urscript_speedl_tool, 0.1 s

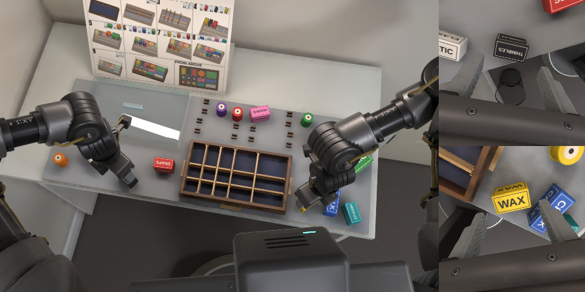R 225 1020 248, 0 100 0, 84 0 54, 68. L -270 1000 319, 0 100 0, 75 0 -66, 70. Base. Camera 1113, -1 93 36, 100 1 0

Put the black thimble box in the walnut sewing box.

speedl(in_tool([0.000, 0.000, 0.000, 0.00, 0.00, 0.00]), a=5) # right
rq_move(100) # right
speedl(in_tool([0.001, 0.002, 0.014, 0.00, 0.00, 0.00]), a=5) # left
rq_move(93) # left
set_base([0.000, 0.000, 0.00])
